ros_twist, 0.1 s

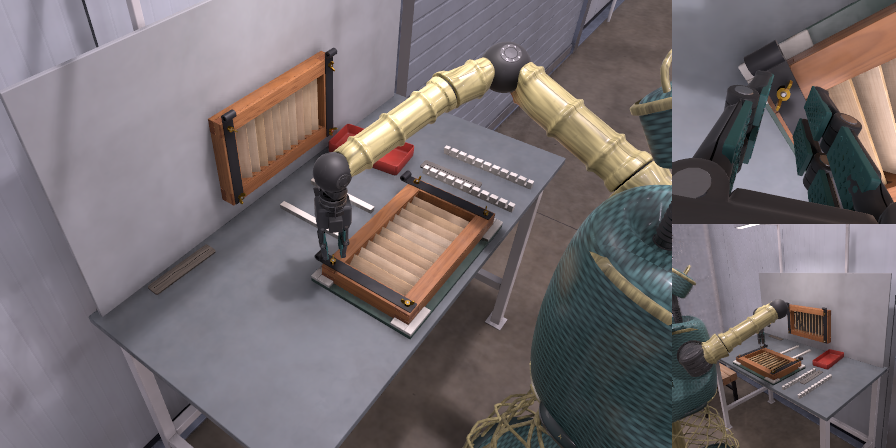R 647 248 105, 0 0 -100, -54 -84 0, 30. Base. Camera -108 895 1127, 55 -48 -69, -66 -75 0

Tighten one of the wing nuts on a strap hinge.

twist: {linear: {x: 0.000, y: 0.000, z: 0.000}, angular: {x: 0.00, y: 0.00, z: 0.00}}
gripper: {position: 0.030}
cmd_vel: {linear: {x: 0.000, y: 0.000}, angular: {z: 0.00}}
